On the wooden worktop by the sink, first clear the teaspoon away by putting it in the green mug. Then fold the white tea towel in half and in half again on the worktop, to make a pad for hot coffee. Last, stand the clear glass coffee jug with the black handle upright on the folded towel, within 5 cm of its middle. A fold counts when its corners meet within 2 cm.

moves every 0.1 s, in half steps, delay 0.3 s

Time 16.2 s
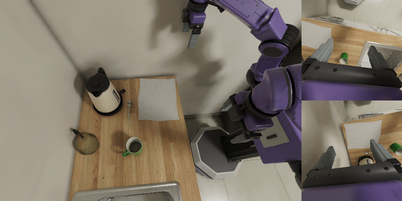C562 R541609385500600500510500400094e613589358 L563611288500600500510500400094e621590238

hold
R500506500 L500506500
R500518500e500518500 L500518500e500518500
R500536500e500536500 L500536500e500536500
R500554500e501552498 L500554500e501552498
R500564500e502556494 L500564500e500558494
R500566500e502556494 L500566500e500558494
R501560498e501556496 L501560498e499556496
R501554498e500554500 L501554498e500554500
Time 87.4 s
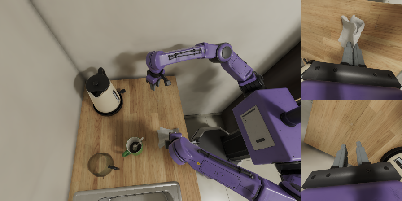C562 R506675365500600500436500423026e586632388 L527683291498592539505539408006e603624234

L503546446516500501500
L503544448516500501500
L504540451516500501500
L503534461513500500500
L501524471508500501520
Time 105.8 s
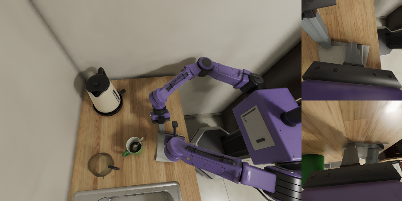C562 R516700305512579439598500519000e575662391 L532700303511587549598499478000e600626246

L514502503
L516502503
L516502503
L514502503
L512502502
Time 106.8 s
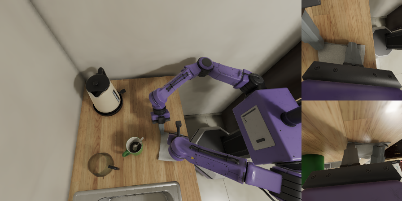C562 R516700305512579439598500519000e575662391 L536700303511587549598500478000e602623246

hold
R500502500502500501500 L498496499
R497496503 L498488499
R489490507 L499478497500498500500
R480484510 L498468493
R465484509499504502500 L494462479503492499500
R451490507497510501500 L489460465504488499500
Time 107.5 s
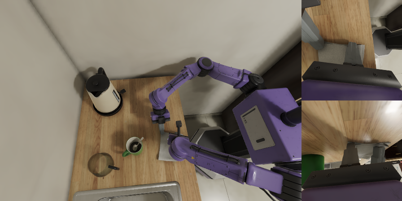C562 R516700306512579440598500519000e575661391 L536699303511587549598500478000e603623245

R448496504497514501500 L484458448504484499500
R453500503498514499500 L481460443504482499500
R468500502 L484466448504484499500
L490474461503488499500
L495484477
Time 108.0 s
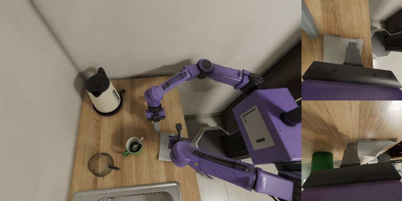C562 R508698307509579439599500514000e574661386 L534692297508586551599500485000e605620242

L498492489500496500500
hold
R500500500
L500500500
hold
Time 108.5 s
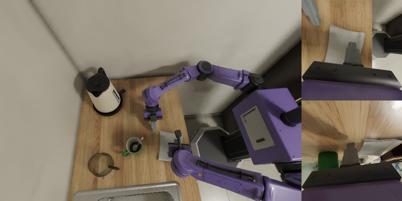C562 R505698307507578438599500512000e573661383 L533687291504585553600500492000e608618238

R501496503 L496500499504496499526
R501490509502500501500 L491496497509488499500
R501476517504500501500 L478492490517474499500
R501462528508500501500 L463486483527458501500
R502448543510500501500 L449482476538442506500
R504440556513500500500 L436478470547430512500
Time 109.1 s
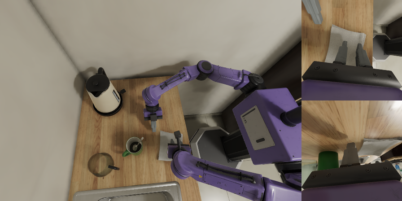C562 R505697308507579439599500511000e574661384 L532687291502583555600500496026e608618237

R505436567515502501500e514468522 L428474463551422517500
R505436573516502501500 L425472460552418522500
R503438577516502501500 L422470457550416527500
R503438579518500502500 L422472455546416532500
R501442578516502501500 L424478451539420534500
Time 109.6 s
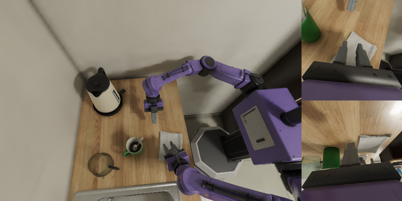C562 R506687318506583445599500511000e575655386 L520683285470563571592501539026e611618226

R502448570516502501500 L421482441530424536500e477688351
R502458558513500500500 L412484422523432533500e467694392
R502468543510500501500 L400484407518440534500e465666442
R502480530 L391488404515450530500
L388500412513460525500
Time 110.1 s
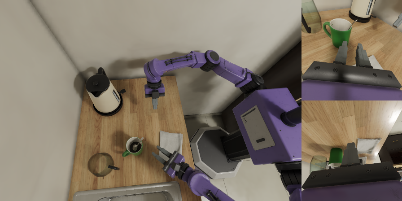C562 R506675334504589455600500509000e578648390 L504679278423532555558500581026e612635201

L388510424508470520500
L393518441505478516500
L407522462502484511500
L421524484502490507500
L439522498
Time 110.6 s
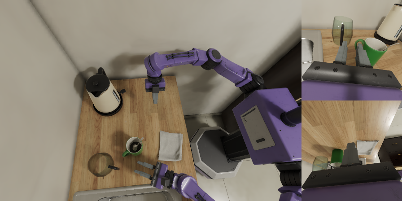C562 R506671338504591458600501510000e580646390 L482678260406513530531500595026e605661196

L458518507
L474512508
L487506506
hold
hold
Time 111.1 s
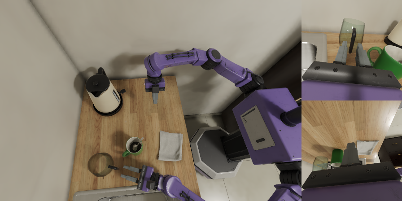C562 R506671339504591458600500510000e580646390 L468683257404509525525500597026e596669205

hold
L490500503
L481502506
L467502510
L458504511499500502500
L458502511
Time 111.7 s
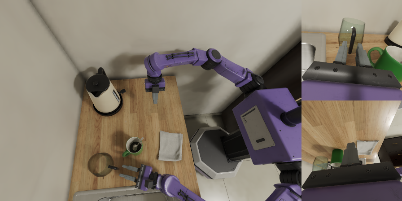C562 R506671338504591458600500510000e580646390 L467683257404509525525500597026e595670206

L465502509
L475500506
L484500505
hold
hold
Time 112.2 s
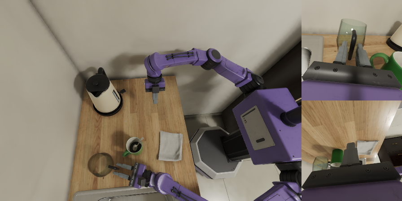C562 R506671338504591458600500510000e580646390 L459684260404508525525500597026e590672215

hold
hold
L500500500500500500474
hold
hold
hold
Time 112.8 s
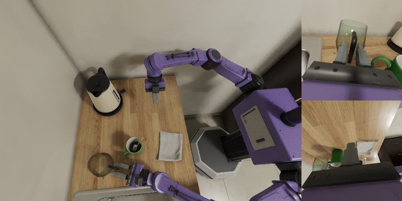C562 R506671338504591458600500510000e580646390 L457684260404508525525500597026e589672217

L500498500
L503496499
L506488496
L509480492
L513470487
L516466484
L516464484
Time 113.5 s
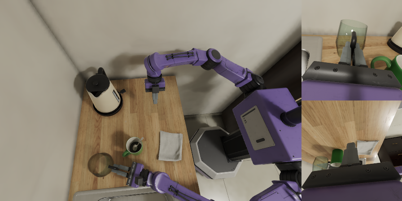C562 R506671338504591458600500510000e580646390 L458684260404509525525500597011e589672217

L515470488
L509478492
L506488496
hold
hold
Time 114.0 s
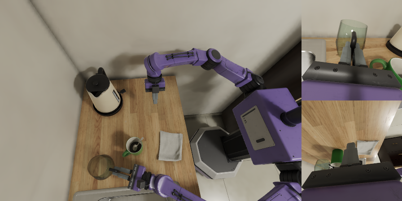C562 R506671338504591458600500510000e580646390 L460678257404509525525500597011e591666213

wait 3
L501496503
hold
hold
L502496501
hold
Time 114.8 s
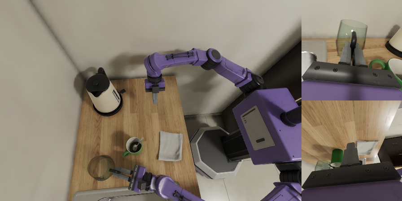C562 R506671338504591458600500510000e580646390 L461677257404509525525500597011e592665212

hold
L513496494
L527492484501504503500
L553488469501508503500
L575484454501512503500
L595482443499514502500
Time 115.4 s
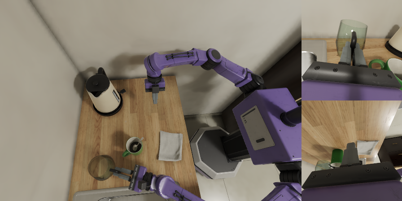C562 R506671339504591458600500510000e580646390 L462676256404509525525500597011e592665212

L608482442499516502500
L618484451499522502500
L624486464500526500500
L631488481500530500500
L636490497500534500500
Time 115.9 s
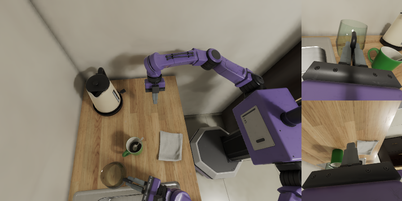C562 R506671338504591458600500510000e579646390 L478674247406508533533500594011e604663196

L635494518501538503500
L631496538501542503500
L620498564499546502500
L611500584500550500500
L603502600500552500500
